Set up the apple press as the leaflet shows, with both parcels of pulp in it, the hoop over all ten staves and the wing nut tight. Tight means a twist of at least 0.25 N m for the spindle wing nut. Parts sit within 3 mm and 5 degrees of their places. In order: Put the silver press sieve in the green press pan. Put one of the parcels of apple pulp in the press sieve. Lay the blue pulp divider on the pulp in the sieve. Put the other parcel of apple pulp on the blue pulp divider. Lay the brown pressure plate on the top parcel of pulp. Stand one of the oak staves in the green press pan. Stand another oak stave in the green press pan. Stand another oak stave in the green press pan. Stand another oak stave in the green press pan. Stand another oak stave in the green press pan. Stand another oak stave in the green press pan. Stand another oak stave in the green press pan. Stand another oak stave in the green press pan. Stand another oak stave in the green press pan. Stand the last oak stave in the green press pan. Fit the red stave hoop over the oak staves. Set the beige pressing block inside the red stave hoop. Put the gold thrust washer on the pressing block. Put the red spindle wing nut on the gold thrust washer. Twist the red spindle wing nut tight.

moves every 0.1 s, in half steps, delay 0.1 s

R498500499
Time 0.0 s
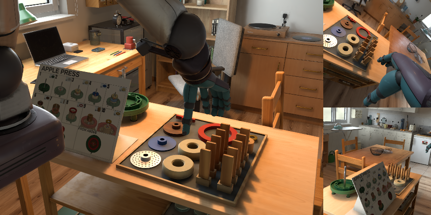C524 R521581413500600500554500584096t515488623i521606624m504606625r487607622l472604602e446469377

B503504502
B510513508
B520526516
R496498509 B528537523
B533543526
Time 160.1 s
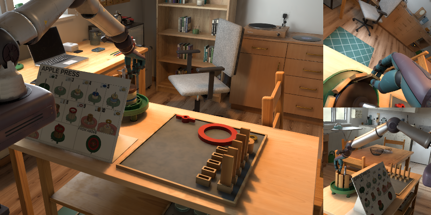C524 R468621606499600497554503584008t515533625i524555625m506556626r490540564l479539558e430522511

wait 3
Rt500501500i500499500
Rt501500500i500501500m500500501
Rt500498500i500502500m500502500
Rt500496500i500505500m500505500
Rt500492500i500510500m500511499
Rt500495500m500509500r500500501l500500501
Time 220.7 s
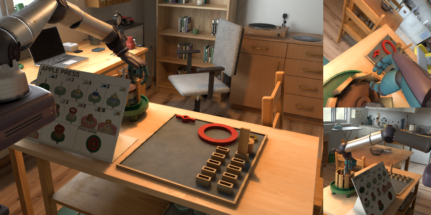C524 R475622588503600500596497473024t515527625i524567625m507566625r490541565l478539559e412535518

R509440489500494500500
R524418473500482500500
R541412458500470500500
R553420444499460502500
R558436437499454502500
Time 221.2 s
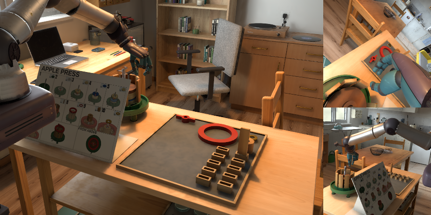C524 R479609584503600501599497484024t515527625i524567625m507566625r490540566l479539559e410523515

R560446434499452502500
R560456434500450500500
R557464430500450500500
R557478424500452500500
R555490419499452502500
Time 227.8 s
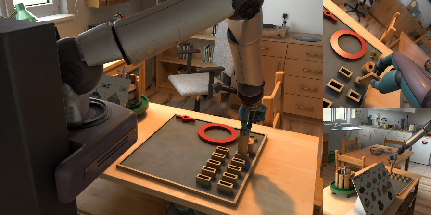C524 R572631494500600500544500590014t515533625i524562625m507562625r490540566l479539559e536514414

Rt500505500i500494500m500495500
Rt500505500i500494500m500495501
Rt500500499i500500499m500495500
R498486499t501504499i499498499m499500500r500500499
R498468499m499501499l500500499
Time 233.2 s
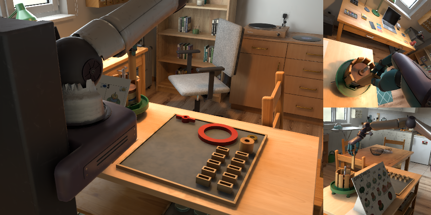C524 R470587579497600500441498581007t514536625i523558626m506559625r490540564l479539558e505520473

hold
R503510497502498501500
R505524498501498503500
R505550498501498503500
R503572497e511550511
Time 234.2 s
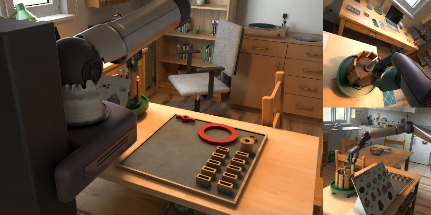C524 R470606579496600500440497580007t514536625i523558626m506559625r490540564l479539558e507531475

R501548498
R502544496
R502542496
R502536496
R502530496
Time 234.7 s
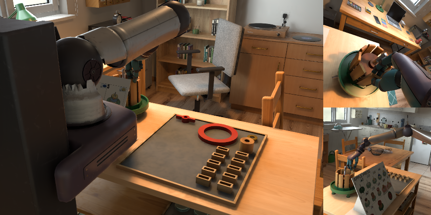C524 R470616579496600500440497580007t514536625i523558626m506559625r490540564l479539558e507538477

R501518498
hold
hold
hold
hold
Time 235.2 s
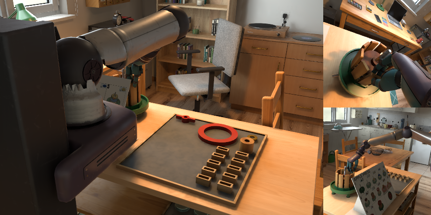C524 R470621579496600500440497580007t514536625i523558626m506559625r490540564l479539558e507540477

Rt500501500i500499500
Rt500499500i500501500m500501500
Rt500497500i500503500m500502500
Rt500496500i500505500m500505500
Rt500491500i500509500m500509500r500500501
Ri500507500m500505500l500500501
Rt501495499
Ri500501499r500500501
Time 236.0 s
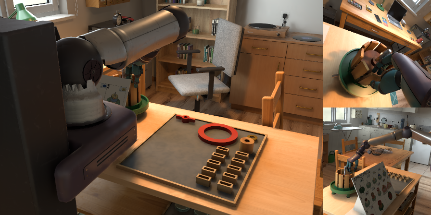C524 R470621579496600500440497580023t514528625i523566626m506567625r490540565l479539559e507540477

hold
hold
R500486496
R500466496
R511442489500502500500t500492500i500509500m500509500
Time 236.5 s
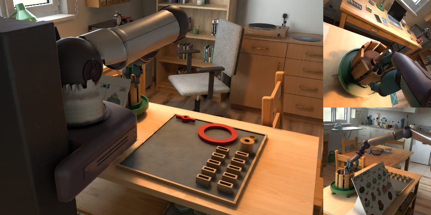C524 R470621579496600500440497580025t515527624i523567625m506566625r490540566l478539559e507540477

R529422477500508500500
R553428459500518500500t500493500
R581454438501528498500e553430433
R600486424503536499500
R609512419503540499500
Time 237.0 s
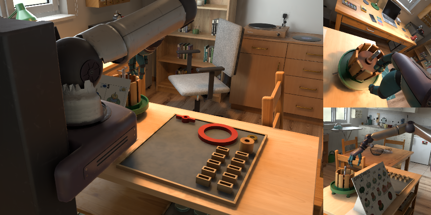C524 R477609574496600501447497585041t515519624i524576625m506575625r490540566l478539559e512528470

R609524417502540501500
R607534418500540500500
R607538418500540500500
R606542420501538498500
R606546420501538498500
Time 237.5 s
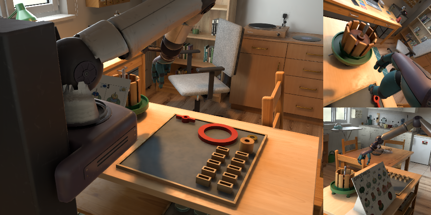C524 R500614558497600503473496596042t515519624i524576625m506575625r490540566l478539559e521517456

R605548422501538498500
R604552421501538498500
R603554423501538498500
R602556425501538498500
R600558424501536498500
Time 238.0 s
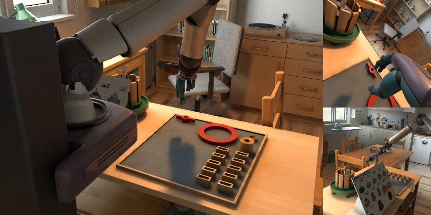C524 R522624543499600505500495600042t515519624i524576625m506575625r490540566l478539559e523513449

R599560426501536498500
R599562426501536498500
R594562428501534498500
R585560435501532498500
R564556450501524498500
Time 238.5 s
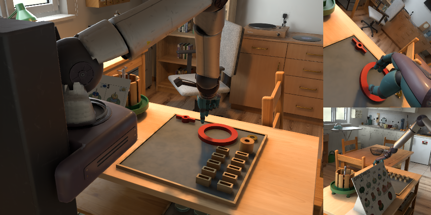C524 R543637528501600505526495596042t515519624i524576625m506575625r490540566l478539559e526516446

R541546469
R519532484498508499500
hold
hold
hold
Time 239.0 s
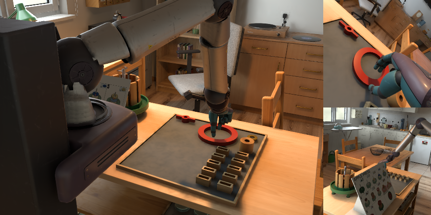C524 R552646521502600505537495593042t515519624i524576625m506575625r490540566l478539559e528521447

hold
hold
hold
R497498501
hold
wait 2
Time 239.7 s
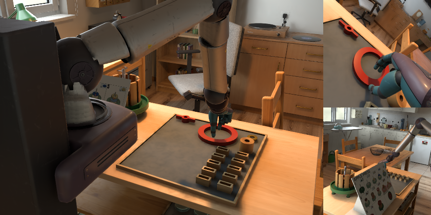C524 R552646521502600504537495593042t515519624i524576625m506575625r490540566l478539559e528521448

R497516497503500499500
R495534496
R495550496
R498550499
R499544497
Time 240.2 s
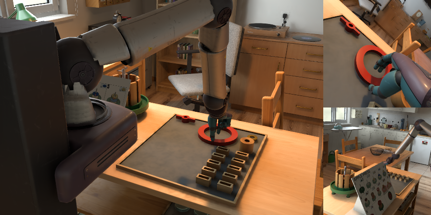C524 R551652521502600505537494593042t515519624i524576625m506575625r490540566l478539559e529525449

R499532497
R499518497
hold
hold
hold
hold
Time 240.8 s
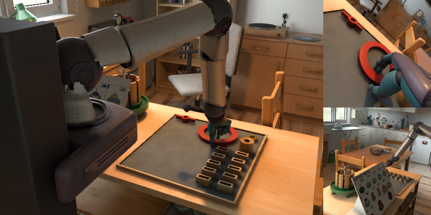C524 R551657521502600505537494593042t515518624i524576625m506575625r490540566l478539559e530530450

hold
R499502497
hold
Rt500505500i500496500m500495500
hold
Rm500495500
R500502500t500505500i500496500m500495500
R500502500502500501500m500495500
Rt500505500i500496500m500495500
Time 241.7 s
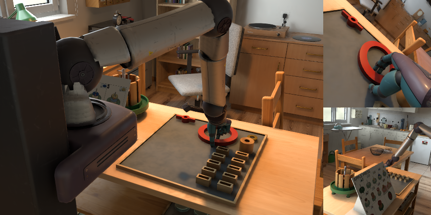C524 R551657521502600505537495593035t515521624i523571625m506569625r490540566l478539559e530530450

Rt500505500i500496500m500495500
R498502499t500505500m500495500
Rt500506500i500496501m500495500
Rt500506500m500500499
Rt500506500i500495500m500502500
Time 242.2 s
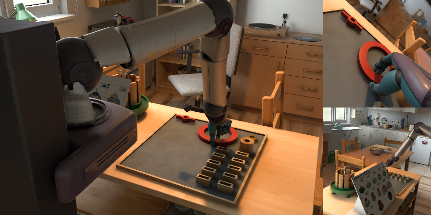C524 R551657521502600505537494593025t515524625i523566625m506563626r490540566l478539559e530531449

Rt500502500i500493500
hold
Rt500508498i500497499m500497499
Rt501518495i499494497m500493497r500500498l501500498
Rt502526491i498490495m500489495r500500497
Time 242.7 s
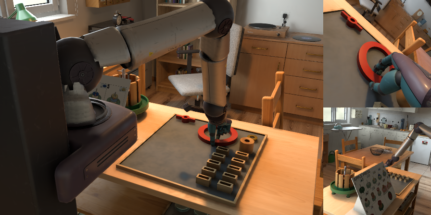C524 R552657521502600506537494593021t515526625i524561626m506564625r490540566l478539559e530531449

Rt502526491i498488495l501501497
Rm499490496r500500497
R498498499t502524492r500500497l501500498
R498486499l500500498
R498472499r500500497l500500498
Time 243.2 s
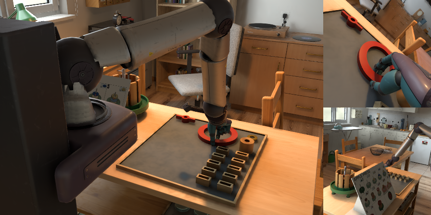C524 R551657521502600505537494593017t515529624i524561625m506562624r490540561l479540556e530531449

R498448499
R498430499r500501497l500501498
R498426499
R498434499
R498456499i498487496r500501498l500501498
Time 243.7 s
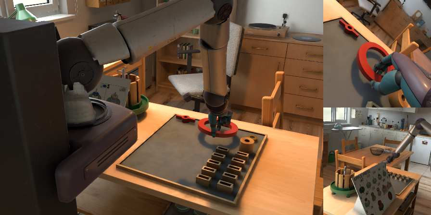C524 R551646521502600505537494593017t515530624i524562625m506563625r490541558l478541553e529522447

hold
hold
Rt504523492m499488494r499502499
hold
hold
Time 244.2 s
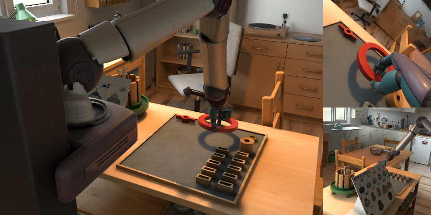C524 R551642521502600505537494593017t515530624i524562626m506563625r490542556l478542551e528518446

R487484505503498499500
R472468515503494499500
R449446529503492499500
R432430539503488497500
R418420547503486497500
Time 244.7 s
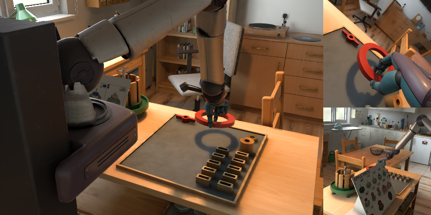C524 R546637524502600506534494594017t516530624i524562626m506563625r490543556l478542551e526515447

R412416551503486497500i497486495
R410416552504486500500
R407416553504486500500
R404418554504484500500
R404420556503484499500
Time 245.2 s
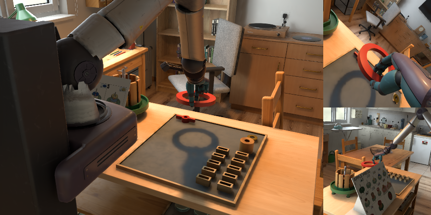C524 R530622534502600508525491596017t516530624i523562626m506563625r490543556l478542551e514501452

R404422556503484497500
R403426558505484498500t502522493
R400430559505482498500
R397434557504482500500
R395440561504482500500
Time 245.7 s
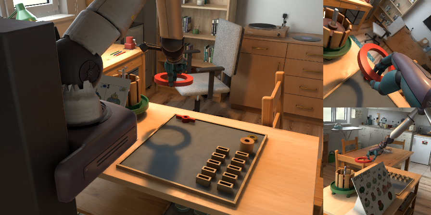C524 R508606547503599511512489599017t516530624i523562626m506563625r490543556l478542551e500492455

R393448562504482500500
R390462563504482500500
R387474564505480498500
R387490566507480499500
R387504566507480499500
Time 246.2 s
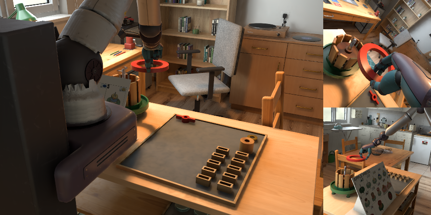C524 R488598560502599513500487599017t516530624i523562626m506562625r490543556l478542551e489489461

R389520565506482500500
R398536560506484500500
R418556547504486500500
R441568532504490500500
R468562515t501522493
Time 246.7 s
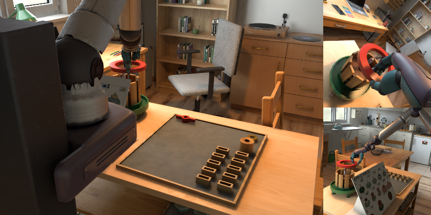C524 R466603573500599516488484598017t516530624i523562626m506562625r490543556l478542551e479497472

R487548505
hold
hold
R502500496
hold
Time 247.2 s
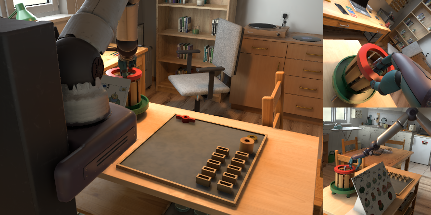C524 R462612576500599517485483597017t515530624i523562626m506563625r490543556l478542551e477503478

hold
hold
hold
R502496494
hold
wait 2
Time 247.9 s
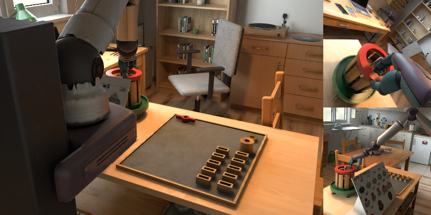C524 R462613575500599517485483597018t515530624i523562626m506563625r490543556l478542551e477503478

hold
R501502498504500500500
R499508497507500499500
R499514497
R499518497
R501518498
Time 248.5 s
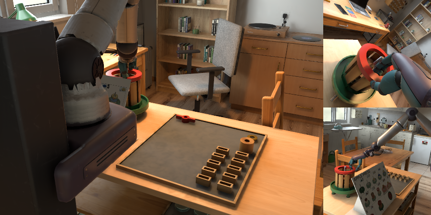C524 R462614575501598519485481597018t515530624i523562626m506563625r490543556l478542551e476504478

R501518498
R502516496
R500516496
hold
hold
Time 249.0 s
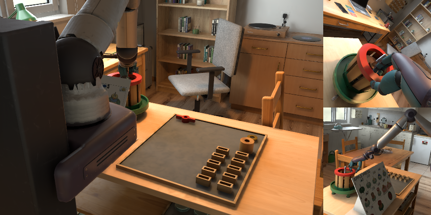C524 R462618575501598520485481597018t515529624i523562626m506563625r490543556l478542551e476507480

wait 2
R501498498500500500500t500511497i500493498m500494498
Rt501500500i500500501m500499500
Rt500498500i500502500m500502500
Rt500496500i499504500m500504500
R502500496t500491500i500512499m500511500r500499502l500499501
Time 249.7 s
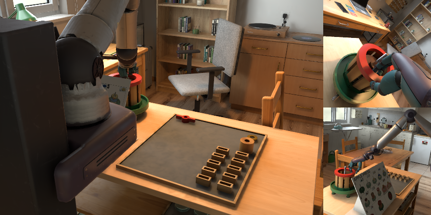C524 R461619575501598520485481597020t515528625i523563627m506563625r490543556l478542551e476507481

Rt500491499r501496504l501497503
Rt500495500i501507499m500506500r500499505l500499504
Rt500499500r500499503l501499503
Rt500501500i500499500r500501505l500501504
Rl501499504
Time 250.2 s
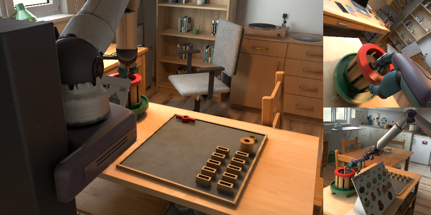C524 R462619575501598520485481597040t515519624i523574625m506574625r490541560l478540554e476507481

R502486496t500501500l501499504
R502464496r500500502
R521446487500502500500t500488500i500512500m500512500l500500501
R552440469500506500500t500484500i500516500m500516500r500499501
R586454449497510501500r500499501
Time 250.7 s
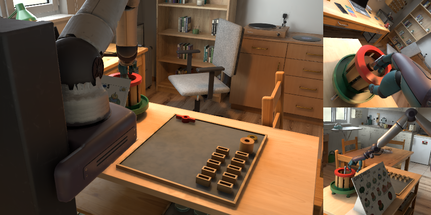C524 R462615575501598520485481597042t515518624i523575626m506576625r490541565l479539559e476504479

R608474436497514501500
R619492430497516501500
R620502428497516501500
R623508427497516501500
R624510425496516500500
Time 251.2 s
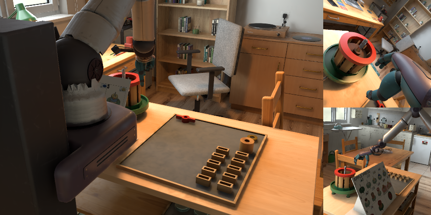C524 R483610563502598518495482598070t515504624i523589626m506589625r490540566l479539559e489497469

R624514425496518500500
R624516425496520500500
R623518427497524503500
R623522427497526503500
R622524429495530502500
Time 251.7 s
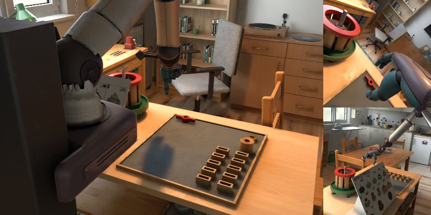C524 R509613548504599515508485598070t515504624i523589626m506589625r490540566l479539559e503497459

R622526429495532502500
R621530431494534504500
R621532431494536504500
R619536430494538504500
R618538429494542504500
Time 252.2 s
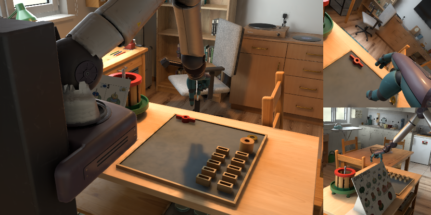C524 R532618536504599511528488595070t515504624i523589626m506589625r490540566l479539559e511499452

R618538429494544504500
R619540432494546504500
R619542432491546505500
R619542432491546505500
R612542433494542504500
